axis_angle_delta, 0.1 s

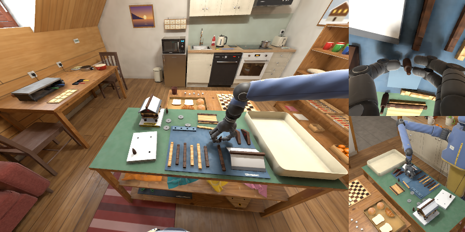R 636 -298 849, -2 9 -100, -12 99 9, 28, tips 0 -26 158, 15 25 160, -15 24 160. Base. Camera 141 -32 1479, 76 5 -65, 4 -100 -2

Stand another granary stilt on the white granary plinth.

position: 0.0 0.1 0.0; gripper: 2.7; thumb: 0.0 0.2 0.0; index: 0.0 -0.2 0.0; middle: 0.0 -0.2 0.0
base: 0.0 0.0 0.0
